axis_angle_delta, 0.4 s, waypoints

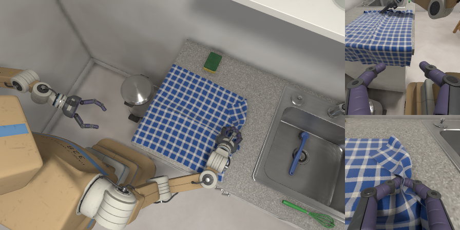R 491 -554 922, 82 -16 -55, -17 -99 3, 0, tips 0 -9 144, 0 7 144. L 260 2 1009, 12 -86 -50, -99 -14 0, 65, tips 0 41 146, 0 -41 146. Camera 142 -389 1956, 27 12 -96, 43 -90 1

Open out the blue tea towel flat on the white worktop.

right position: 0.0 -0.3 0.5; rotation: -0.06 0.91 -0.41 0.2; thumb: 0.0 0.8 -0.3; index: 0.0 -1.0 -0.4
left position: 0.0 -0.1 0.0; rotation: 0.99 -0.12 0.06 0.1; gripper: 6.6; thumb: 0.0 0.0 0.0; index: 0.0 0.0 0.0
